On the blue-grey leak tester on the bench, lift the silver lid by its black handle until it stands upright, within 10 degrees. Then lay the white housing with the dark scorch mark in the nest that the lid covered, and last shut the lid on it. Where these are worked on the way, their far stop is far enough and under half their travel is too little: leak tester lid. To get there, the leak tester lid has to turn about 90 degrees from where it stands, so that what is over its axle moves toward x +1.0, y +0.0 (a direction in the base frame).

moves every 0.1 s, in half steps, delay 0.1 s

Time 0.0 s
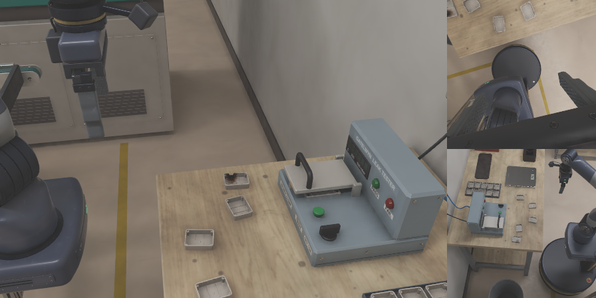C536 R451582384499600500516501401110e375538418

hold
R507504504502504499500
R520510513503510497500
R535518524505518496500
R549526534507526494488
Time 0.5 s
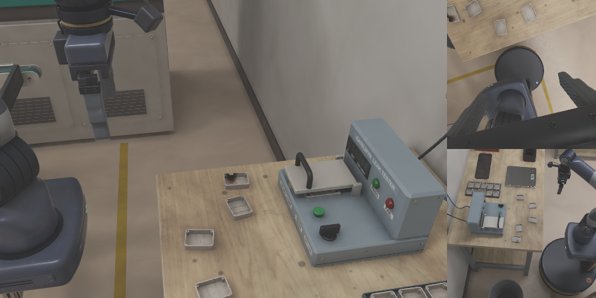C536 R453583386500600502513502401110e375538417

R561532541511530493500
R566534544512532492485
R568536546512534491500
R569536548512536491487
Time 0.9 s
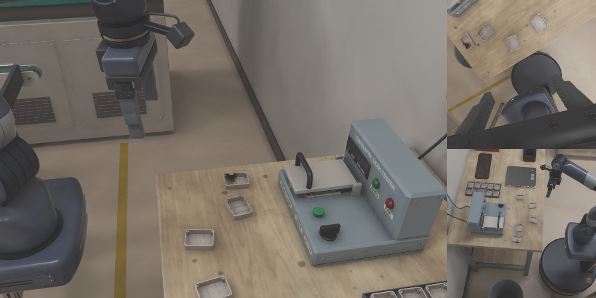C536 R465590394506600507491508401089e381537414

R566534546512536491500
R568534546512536491487
R571536547512536491500
R570536545512536491487
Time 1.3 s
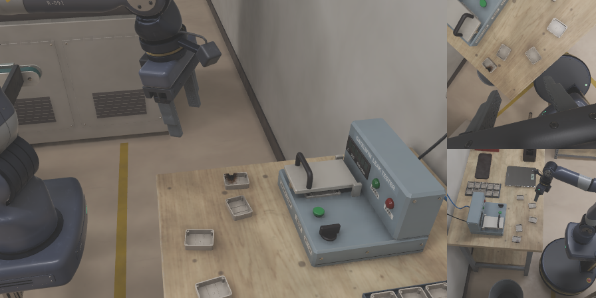C536 R482598406516598513462518409065e388537412

R568534546512536491500
R570534545512536491487
R570534543512534491500
R568534544512534491490
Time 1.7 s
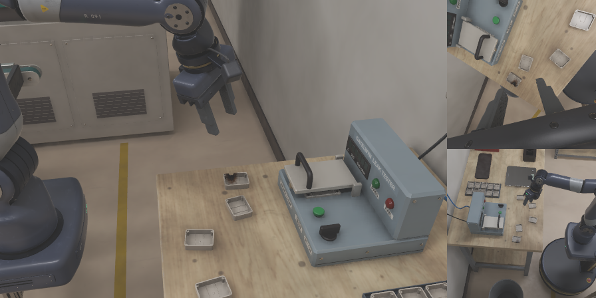C536 R496605414524596515443527422046e397537411

R568536544510536491500
R569540541510536491500
R568542537512534491500
R568544535512536491500
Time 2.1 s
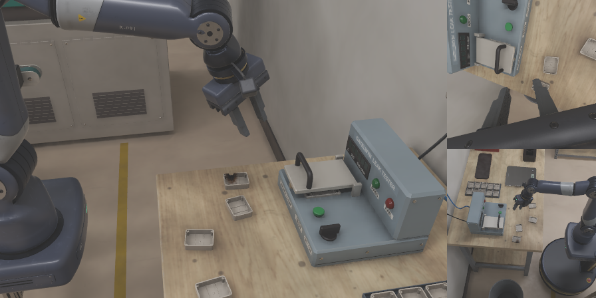C536 R513615425535593514425536445036e408539413

R565546532512536491500
R562552531512534491500
R556554524510534491500
R550552517510532491500
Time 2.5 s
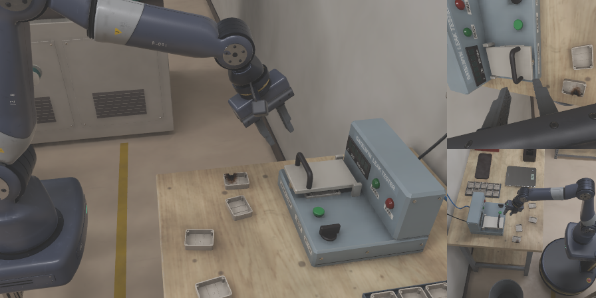C536 R526626432543589512416545469036e420543415

R540544510508524492500
R524532504505516495500
R510516499503510497500
R504506499501504498500
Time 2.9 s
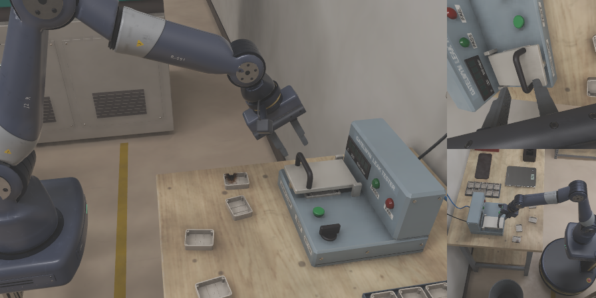C536 R534635434549587508414549486036e429547418

hold
hold
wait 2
R497496497
hold
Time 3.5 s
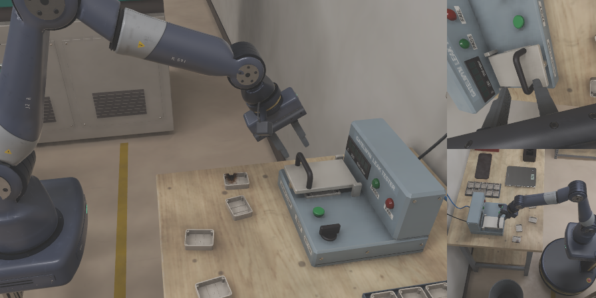C536 R534635434550587508415550487036e430547418

hold
hold
R508514498
R518532499
R527544501
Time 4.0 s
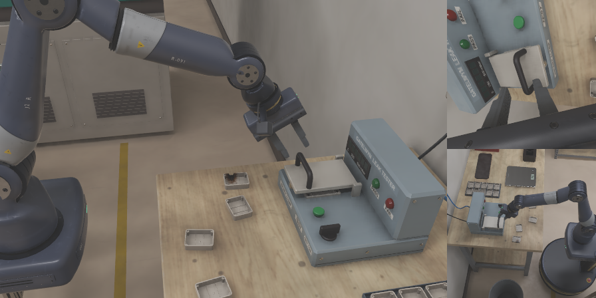C536 R535636434550587508415550487036e430548418

R529550500500498500500
R525544501
R517532502
R506514500
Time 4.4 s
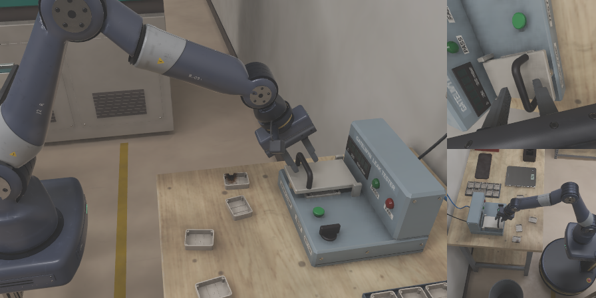C536 R541647434549587508414550486036e439553419

R500502500
hold
R498498499500500500472
R499498498
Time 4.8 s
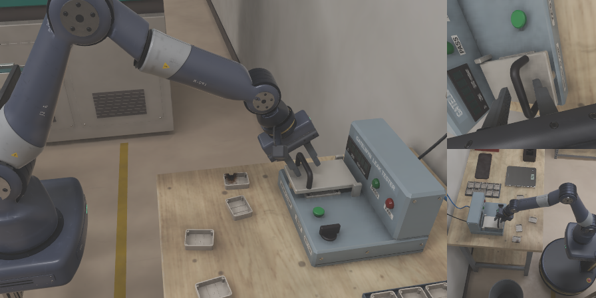C536 R542649434549587508415550486036e441554419

hold
hold
hold
hold
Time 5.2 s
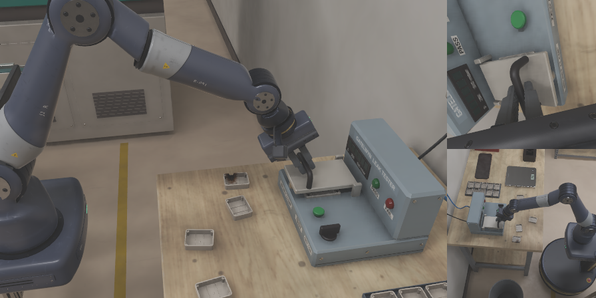C536 R542649434549587508414550486012e441554419

R502490501500500500500
R509476502499500502496
R521458502
R533448506501500502500
R543446507501500502500
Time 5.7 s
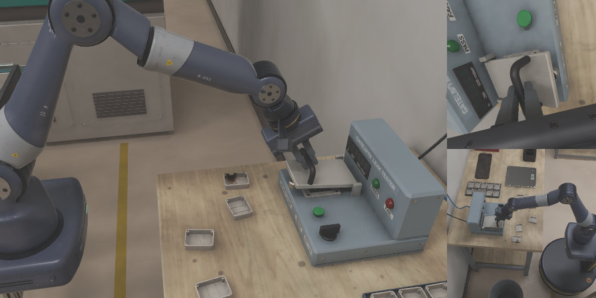C536 R543646434547588508413548485012e441554419

R552450509499502502500
R561456510499502504500
R565466511499502504500
R565474511501502504515
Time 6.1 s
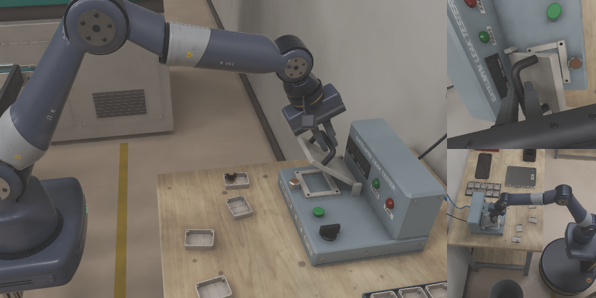C536 R554634436544590507412544484012e447559420

R561482510501502502505
R555486510501502502500
R546490508
R539488506500500500500
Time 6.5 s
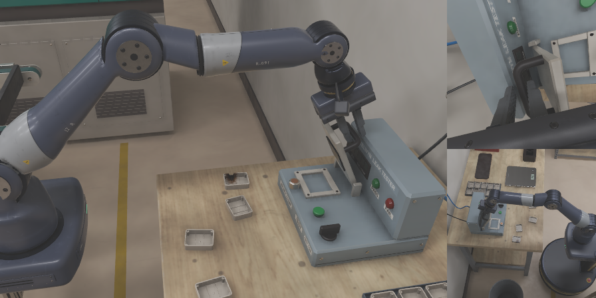C536 R566631438541591507410541485020e460573422

R530490504
R519492503
hold
hold
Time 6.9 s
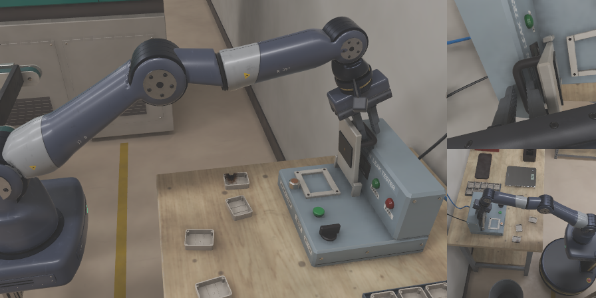C536 R574630440540592506410540485017e467584424

hold
hold
R491482498
R484464496
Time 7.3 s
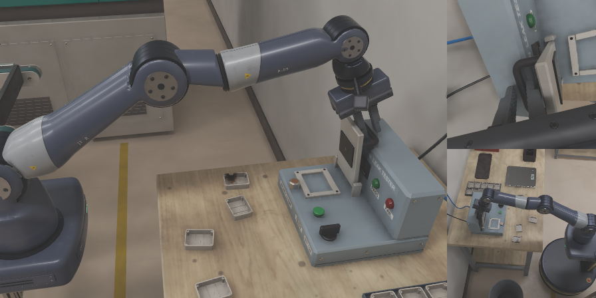C536 R574629440540591507410541485017e467585424

R476448496
R471448493500500500503
R462450492501500502500
R449456489499500504513
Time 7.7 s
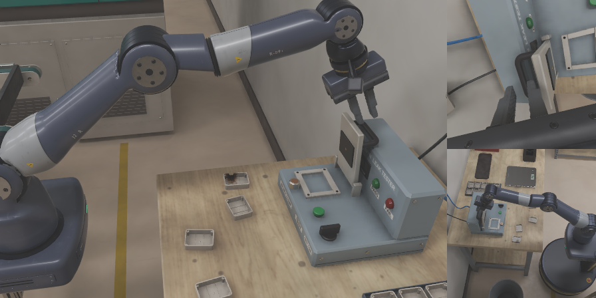C536 R570618439541591507410541485020e463578423

R430472486498502509500
R413488484499502511521
R397502487498502515500
R393514494498504517525
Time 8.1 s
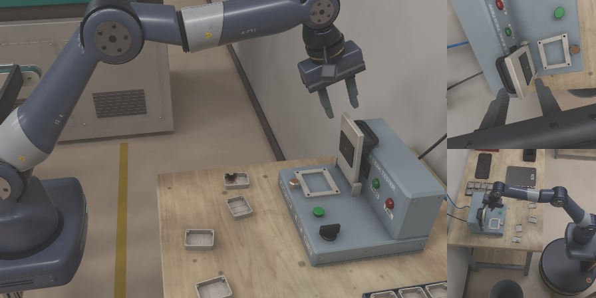C536 R556613437536593506408536485041e451563421

R394530508498504517500
R400544521496502518522
R406554530496502518500
R410558535498502517500
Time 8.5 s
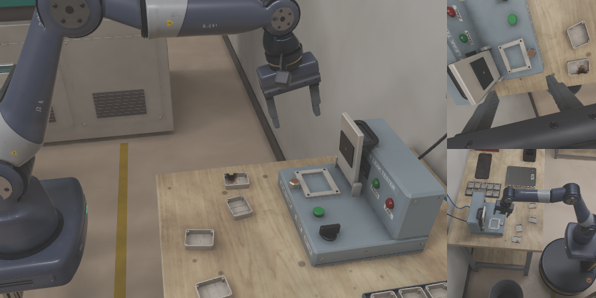C536 R531621439523597503404523487079e436551421

R412562536498504515500
R416564535498504515500
R426572533498502517500
R437582528498502517500
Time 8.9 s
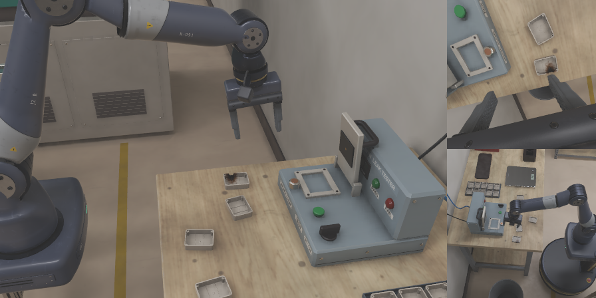C536 R513635448512599501401512489080e429548424

R455586518498502515500
R472582510499502513500
R485564504500502508500
R494540500
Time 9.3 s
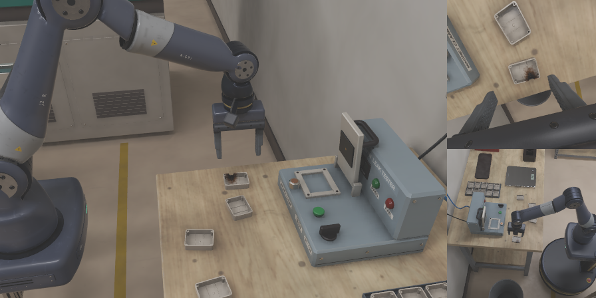C536 R504654451501600500400501491080e433551428

R498520499501500502500
hold
hold
hold
R499516496
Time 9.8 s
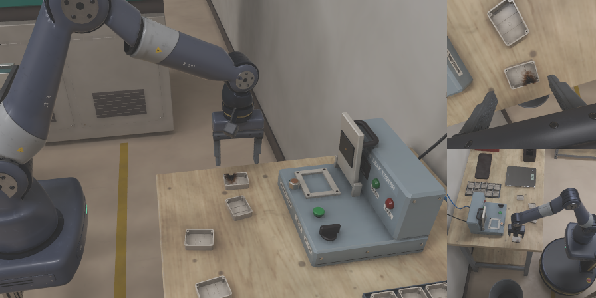C536 R504658452500600500400500491080e436553428

R498536494
R498550494500498500500
R496550495
R497540497
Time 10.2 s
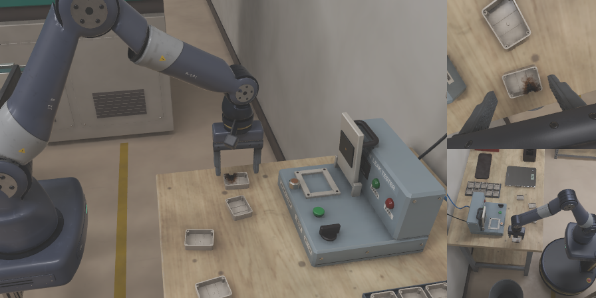C536 R504666451500600500400500490080e439555429

R499526498
R499512498
R498502499
hold
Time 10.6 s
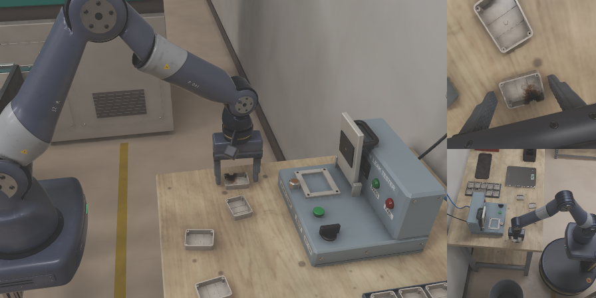C536 R504671451500600500400500490080e442557430

R498498501500500500472
hold
hold
hold
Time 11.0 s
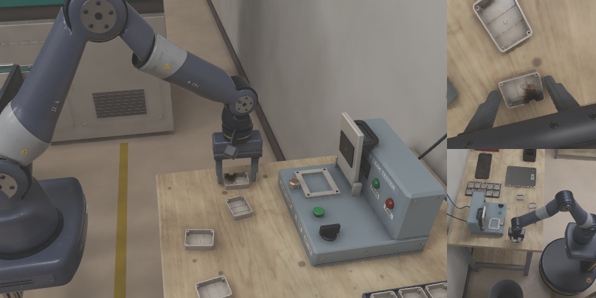C536 R503671451500600500400500490066e442557430

hold
hold
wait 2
R499480498
R499460498500498500500
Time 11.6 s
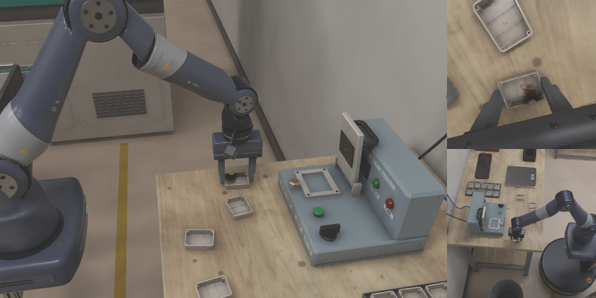C536 R503671451500600500400499490059e442557430

R497450497500488500500
R499452498500476500500
R503452497500468500500
R505454496500464500500
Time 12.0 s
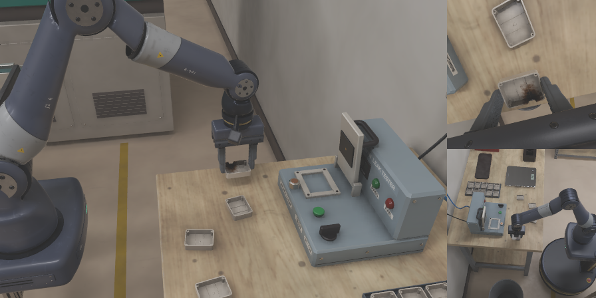C536 R504661451500600500402500478059e438554429

R509454495500462500500
R515456494500462500500
R520458490500464500500
R524462489500464500500
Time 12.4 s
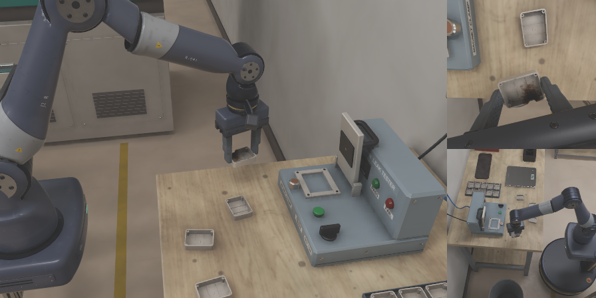C536 R507651450500600500413500451059e435552427

R530468488500462500500
R536474486500462500500
R539478485500462500500
R539484485500464500500
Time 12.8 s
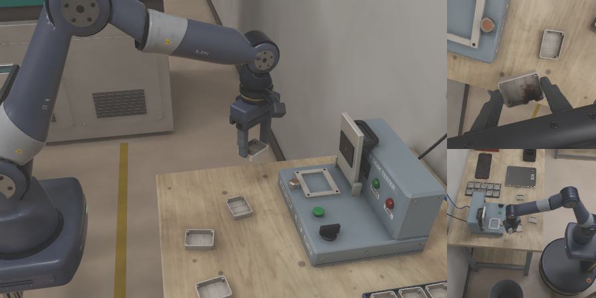C536 R514645447500600500430500429059e438553426

R541486485500462500500
R541492485499462498500
R541494485499462498500
R543494484500462500500
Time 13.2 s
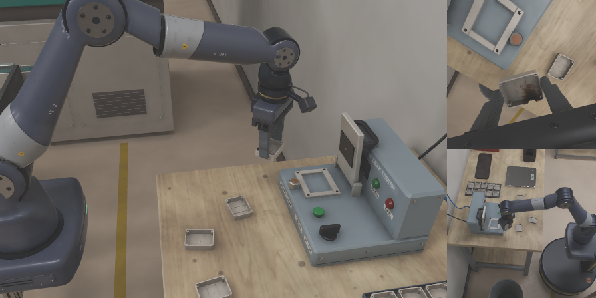C536 R523642444500600500454500411059e443557425

R543494484500464500500
R541496485500464500500
R539496485499464498500
R541494485499462498500
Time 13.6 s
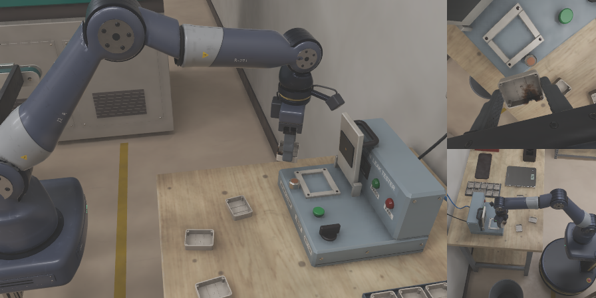C536 R533642441500600500481500402059e451563425

R541496485500462500500
R543502484500464500500
R541512485499470498500
R539524485499476498500
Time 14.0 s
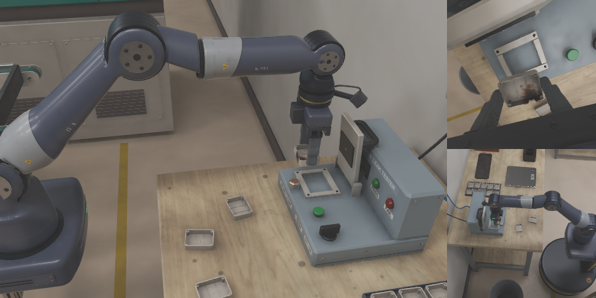C536 R543642437500600500508500400059e459571424

R530538488
R519550493500496500500
R509546495
R501536498
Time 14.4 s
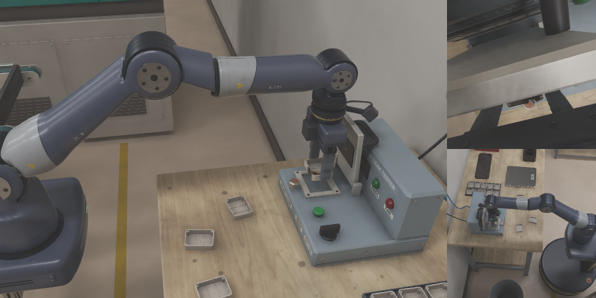C536 R549651435500600500517500401059e465580423

R498518499
hold
hold
R498500499
R498502501
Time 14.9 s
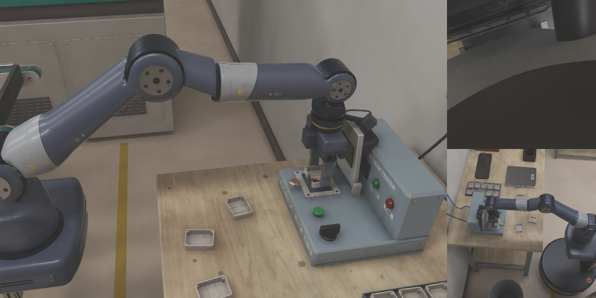C536 R549655435500600500517500401059e466582423

R497506503
R497508503
R498508501
R498508501
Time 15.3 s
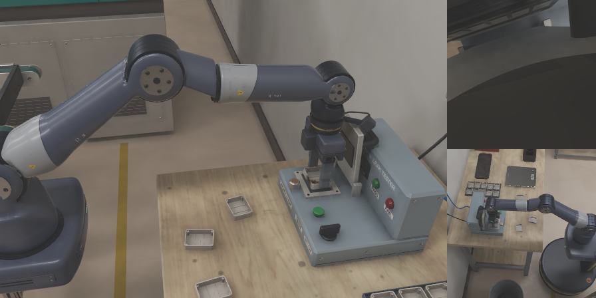C536 R549656436500600500517500401059e466582424

R498510499
R498508499
R499506498
R499504498
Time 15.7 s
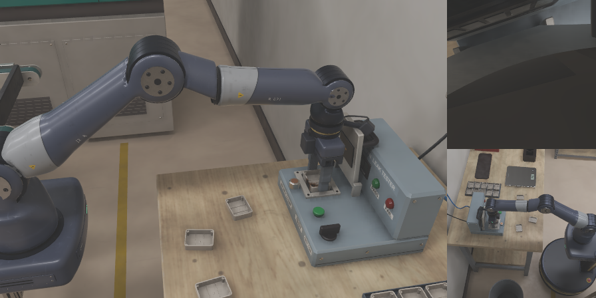C536 R549659436500600500517500401059e466582424

R498504499
R498504499
R498498499
hold
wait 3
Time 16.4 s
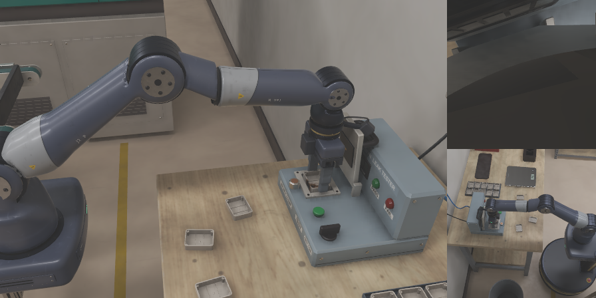C536 R549659436500600500517500401059e466583424

hold
R498498501500500500514
R498498501500500500513
hold
hold
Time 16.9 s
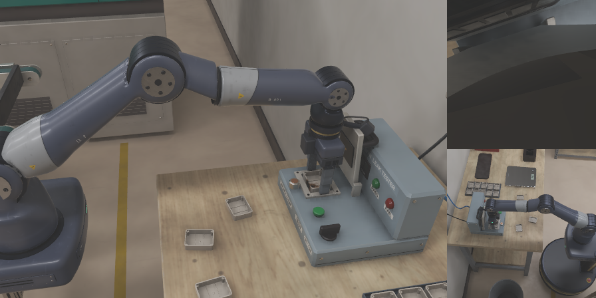C536 R549659436500600500517500401072e466583424

hold
R498484499
R498464499500500500488
R498438499
R498420499500502500485
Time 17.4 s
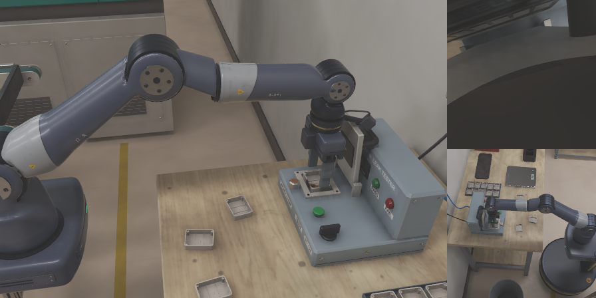C536 R549654436500600500517500401060e466582424

R498416499503514497500
R500424500507530494488
R501434502511544493500
R501442502514556492490
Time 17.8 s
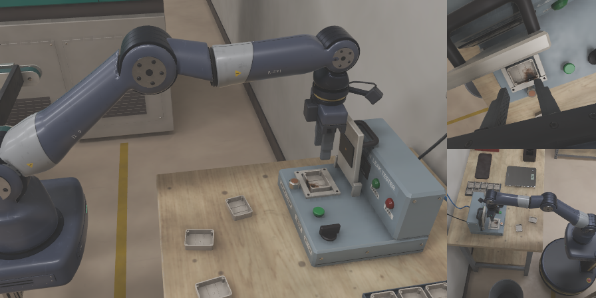C536 R549639436502600502506502400040e463578423

R501448502516560489500
R502446501515560488491
R507446502516558489500
R515448502514558490500
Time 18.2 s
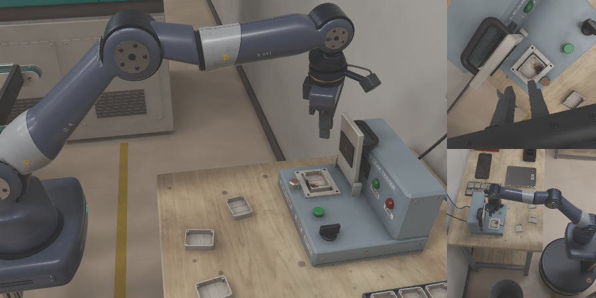C536 R550627437513599510463514408022e458570421

R528456503514560490500
R536466505516558489500
R545478504516558489500
R551488505515560488500
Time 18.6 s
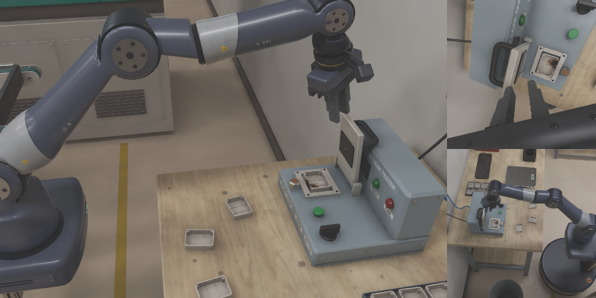C536 R557617438526596512426528439022e457569421

R549498505513556488500
R543502505512550491500
R534502501511540493500
R523502500507526494500
